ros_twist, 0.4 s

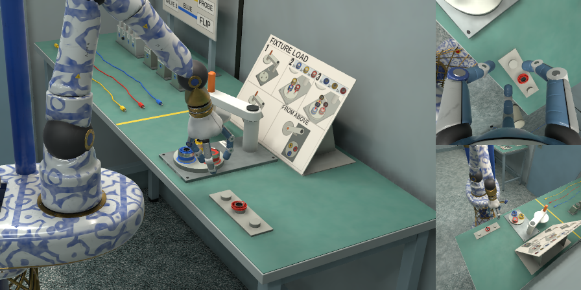R 410 121 107, 25 9 -96, 75 -65 13, 54, tips 0 -35 146, 30 18 146, -31 17 146. Base. Camera 164 -1487 973, 14 88 -45, 99 -13 4

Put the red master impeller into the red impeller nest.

twist: {linear: {x: 0.066, y: -0.181, z: -0.055}, angular: {x: 0.10, y: -0.24, z: -0.01}}
gripper: {position: 0.054}
thumb: {thumb_x: 0.000, thumb_y: 0.000, thumb_z: 0.000}
index: {index_x: 0.000, index_y: 0.000, index_z: 0.000}
middle: {middle_x: 0.000, middle_y: 0.000, middle_z: 0.000}
cmd_vel: {linear: {x: 0.000, y: 0.000}, angular: {z: 0.000}}
